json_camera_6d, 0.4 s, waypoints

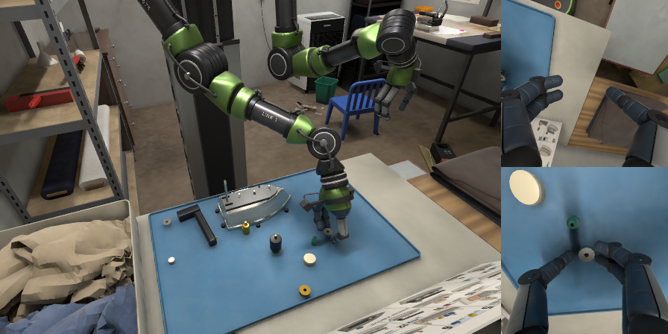R 200 164 773, 3 79 61, -35 -56 75, 29, tips 0 -23 145, 12 23 147, -12 23 147. L 404 -154 860, 4 81 59, 84 -35 41, 60, tips 0 39 137, 12 -38 138, -12 -38 138. Base. Camera 1419, -4 -81 -59
{"right": {"position": [0.200, 0.164, 0.773], "rotation": [-0.936, 0.238, -0.259, -0.350, -0.561, 0.750], "gripper": 0.029, "thumb": [0.000, -0.023, 0.145], "index": [0.012, 0.023, 0.147], "middle": [-0.012, 0.023, 0.147]}, "left": {"position": [0.404, -0.154, 0.860], "rotation": [-0.538, -0.481, 0.692, 0.842, -0.345, 0.414], "gripper": 0.060, "thumb": [0.000, 0.039, 0.137], "index": [0.012, -0.038, 0.138], "middle": [-0.012, -0.038, 0.138]}, "base": [0.000, 0.000, 0.000]}

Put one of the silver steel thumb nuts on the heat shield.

{"right": {"position": [0.200, 0.164, 0.774], "rotation": [-0.936, 0.238, -0.259, -0.350, -0.563, 0.749], "gripper": 0.019, "thumb": [0.000, -0.020, 0.144], "index": [0.012, 0.019, 0.146], "middle": [-0.012, 0.019, 0.146]}, "left": {"position": [0.404, -0.154, 0.860], "rotation": [-0.550, -0.477, 0.685, 0.834, -0.353, 0.424], "gripper": 0.060, "thumb": [0.000, 0.039, 0.137], "index": [0.012, -0.037, 0.138], "middle": [-0.012, -0.037, 0.138]}, "base": [0.000, 0.001, 0.000]}
